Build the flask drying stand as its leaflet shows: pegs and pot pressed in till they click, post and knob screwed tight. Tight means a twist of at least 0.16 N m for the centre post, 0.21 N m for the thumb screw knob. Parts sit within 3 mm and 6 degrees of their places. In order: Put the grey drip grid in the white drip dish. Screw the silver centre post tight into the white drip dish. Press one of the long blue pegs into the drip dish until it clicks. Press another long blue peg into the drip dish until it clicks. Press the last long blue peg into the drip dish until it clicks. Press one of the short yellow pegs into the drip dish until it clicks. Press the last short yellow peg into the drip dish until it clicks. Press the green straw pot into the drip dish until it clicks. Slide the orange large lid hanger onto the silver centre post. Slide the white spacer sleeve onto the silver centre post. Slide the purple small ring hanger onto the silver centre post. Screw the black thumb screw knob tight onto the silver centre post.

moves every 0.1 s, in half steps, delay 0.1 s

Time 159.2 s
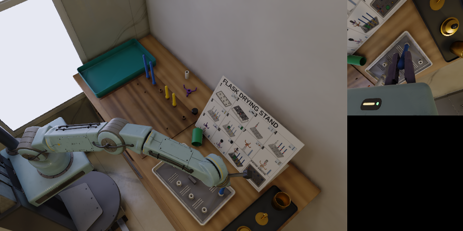C558 R537745329538592508522500402012e443694355

R501524501
R501520501
hold
hold
R503514500
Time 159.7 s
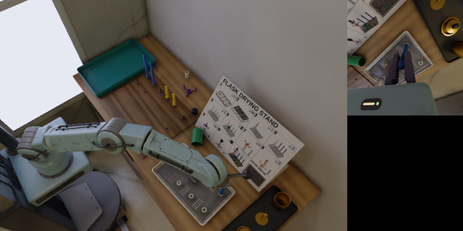C558 R537746329538592508522500402012e443694355

R503508500
R500504500
R500500500
R500498500
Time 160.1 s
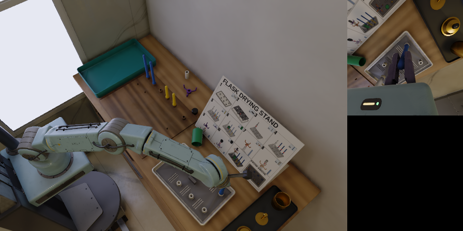C558 R538746329538592508522500402012e443695355

hold
R500498500
hold
R500498500500500500515
R500498500500500500513
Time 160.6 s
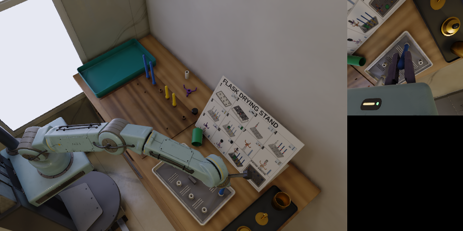C558 R538746329537592508522500402012e443695354

hold
hold
hold
hold
R498496496
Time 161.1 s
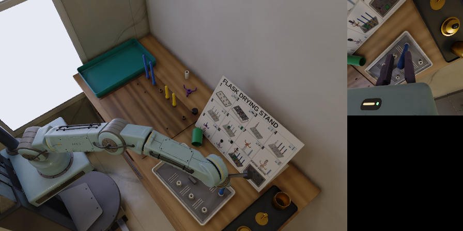C558 R538746329537592508522500402025e443695354

R495488493
R488466492
R480448495500500500505
R468442520500496500500
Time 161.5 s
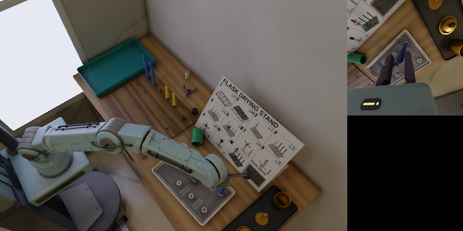C558 R535739327537592508522500402025e441691354

R460454547500490500500
R456468579500486500500
R454484593500484500500
R452492604499480501500
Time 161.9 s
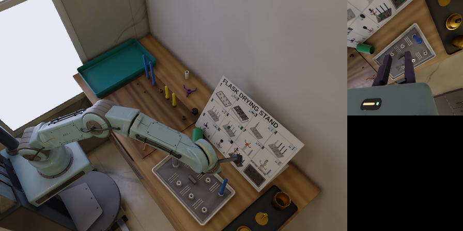C558 R527732339537592511529500404030e435678362

R450494603500478503500e453442546
R450496600501476501500
R451498602500472500500
R450498606499470501500
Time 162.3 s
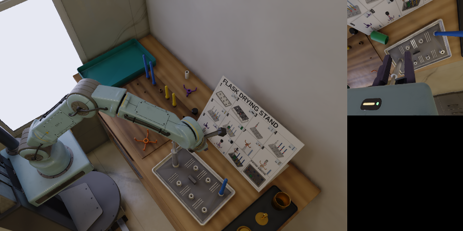C558 R515731365534592518548500412030e422663375

R450500603500470503500
R451500599501472501500
R451500602500472500500
R451500602500474500500
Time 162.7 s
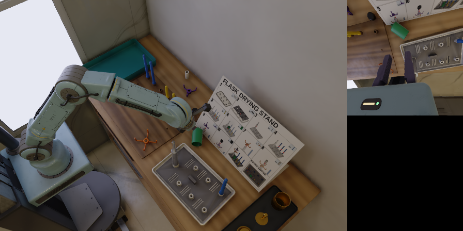C558 R506731384529593524564500423030e416658380

R451502602500476500500
R451502602500478500500
R451502602499482501500
R450504600499484501500
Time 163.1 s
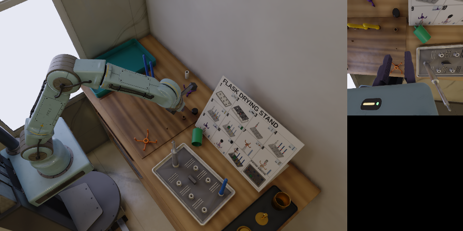C558 R495731406525593529577499436030e409653387

R450506600501486501500e476490527
R451506599501488501500e477494525
R453506597500488500500
R451506602500488500500
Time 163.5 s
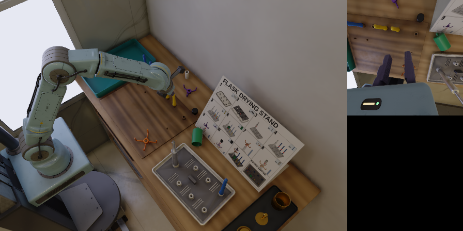C558 R485733428521593531583500444030e403651394

R451504602500488500500
R451506602500488500500
R451506602500488500500
R450506600500490500500
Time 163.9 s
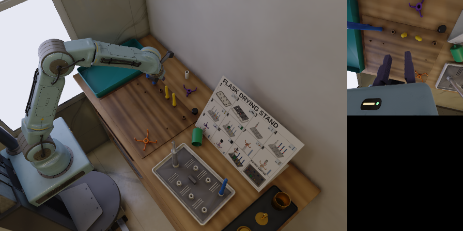C558 R474734450518593533587500451030e398652403

R453506597500490500500
R456506587500490500500
R464506573500490500500
R476504551
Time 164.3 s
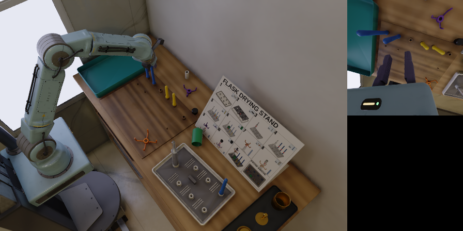C558 R465735470516593534591500458030e394654413

R485502532500496500500
R494500513
R499500504
hold
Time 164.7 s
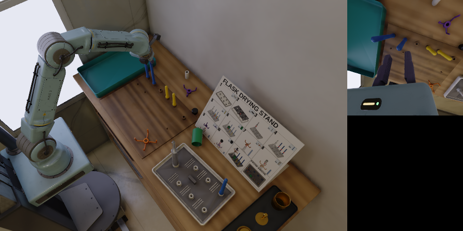C558 R462735476515593534592499461030e393655416

hold
hold
R500510503
R500520508
R502534515
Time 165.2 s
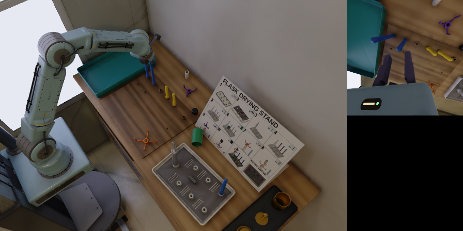C558 R462737477515593534592500461030e394656417

R504540517
R502540515
R501532514501500501500
R498522511
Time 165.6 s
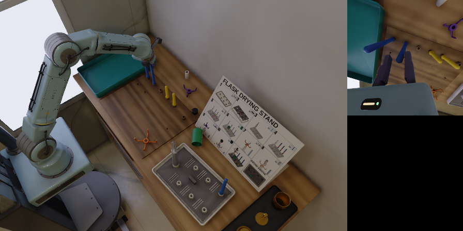C558 R463745480515593534592500461030e396660420

R499514507
R497506503
R500502500
hold
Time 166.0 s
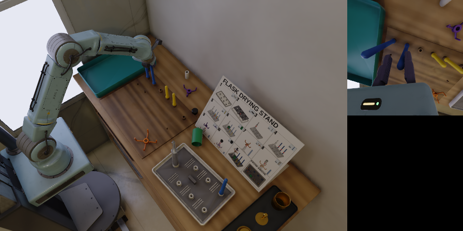C558 R462748482514593534592500461030e397661422

R500500500500500500470
hold
hold
hold
R500500500
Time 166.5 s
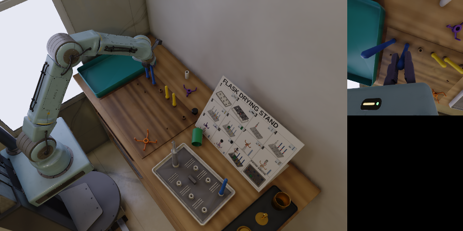C558 R462748482514593534592500461013e397661422

hold
hold
hold
R500490500
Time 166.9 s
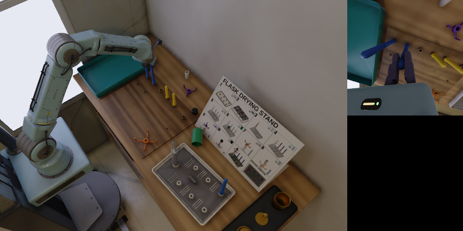C558 R462748482514593534592500461012e397661422

R500478500
R500464500
R500458500
R500464500
